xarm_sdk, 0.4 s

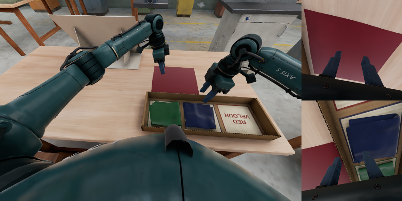R 455 -156 75, -2 19 -98, -100 -8 1, 47. L 605 37 75, 2 -25 -97, 100 9 0, 44. Base. Head 10 52. Camera 103 13 441, 61 11 -79, 17 -98 0
right.set_servo_cartesian([455.0, -156.2, 75.5, 179.5, 11.0, -85.6])
right.set_gripper_position(359)
left.set_servo_cartesian([604.6, 37.4, 75.4, -180.0, 14.7, 95.0])
left.set_gripper_position(344)
base.move(0.0, 0.0, 0.0)
head.move(10.0, 52.0)

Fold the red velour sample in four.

right.set_servo_cartesian([528.1, -134.3, 80.7, 179.8, 11.0, -85.5])
right.set_gripper_position(337)
left.set_servo_cartesian([602.8, 38.5, 64.7, -179.9, 14.2, 95.0])
base.move(0.0, 0.1, 0.0)
head.move(9.9, 51.9)
